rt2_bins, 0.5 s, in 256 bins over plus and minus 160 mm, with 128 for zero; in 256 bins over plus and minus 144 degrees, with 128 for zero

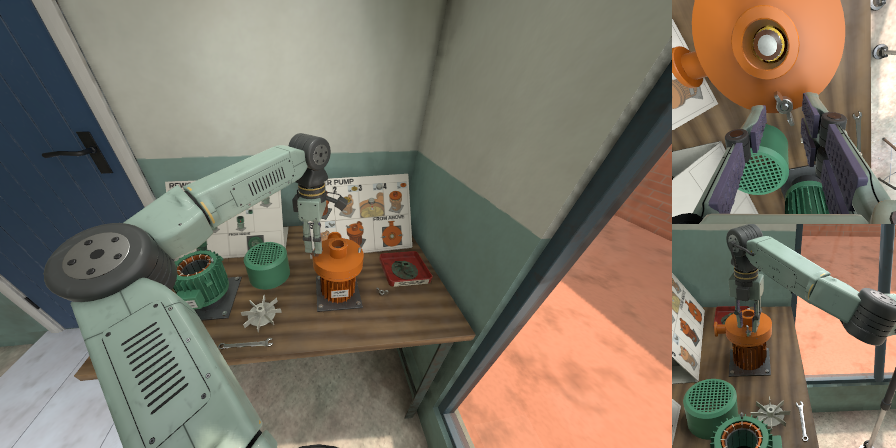R 731 -48 215, 0 0 -100, -95 32 0, 34. Base. Camera 243 -16 599, 82 -15 -56, -18 -98 0

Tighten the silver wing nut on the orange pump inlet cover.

0 128 128 109 128 128 130 199 128 128 128
